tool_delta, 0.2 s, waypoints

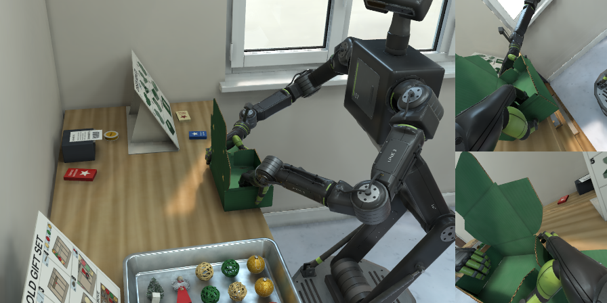R 40 940 1548, 21 37 -90, -97 0 -23, 96, tips 15 -37 105, 22 129 107, 4 130 108, -12 130 105, -31 125 83. L 113 954 1334, -10 99 8, 20 9 -98, 16, tips 15 -35 123, 21 -65 124, 4 -66 124, -13 -66 121, -27 -67 109. Base. Camera 1791, 1 51 86, 100 -2 0

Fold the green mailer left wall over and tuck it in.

R500500500500500500500t501501500i499500500m500500500r500500500l499500500 L501500499504478504503t500501501i500499501m500499501r500501500l500502500 B500500500
